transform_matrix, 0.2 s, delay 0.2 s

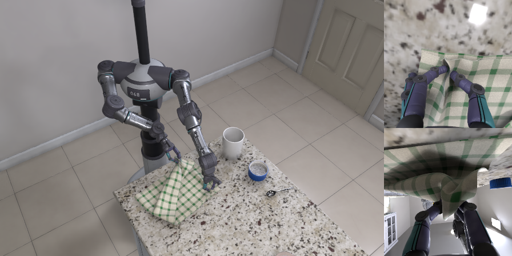R 348 240 988, 55 69 -47, -79 62 0, 0, tips 0 -6 97, 8 3 98, -8 4 99. L 427 402 927, 10 11 -99, 80 -60 2, 25, tips 0 8 96, 8 -6 96, -8 -51 96. Camera 1253 469 2186, -68 -12 -73, -19 98 1
right matrix: -0.291 -0.786 0.546 0.348 -0.367 0.618 0.695 0.240 -0.883 0.002 -0.469 0.988; gripper: 0.000; thumb: 0.000 -0.006 0.097; index: 0.008 0.003 0.098; middle: -0.008 0.004 0.099
left matrix: 0.594 0.798 0.101 0.427 0.791 -0.602 0.109 0.402 0.147 0.016 -0.989 0.927; gripper: 0.025; thumb: 0.000 0.008 0.096; index: 0.008 -0.006 0.096; middle: -0.008 -0.051 0.096

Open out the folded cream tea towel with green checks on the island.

right matrix: -0.291 -0.786 0.545 0.348 -0.367 0.618 0.695 0.240 -0.883 0.002 -0.469 0.988; thumb: 0.000 0.009 0.090; index: 0.008 -0.010 0.092; middle: -0.008 -0.010 0.092
left matrix: 0.594 0.798 0.099 0.426 0.791 -0.602 0.106 0.402 0.144 0.015 -0.989 0.926; gripper: 0.021; thumb: 0.000 0.006 0.095; index: 0.008 -0.003 0.096; middle: -0.008 -0.046 0.096
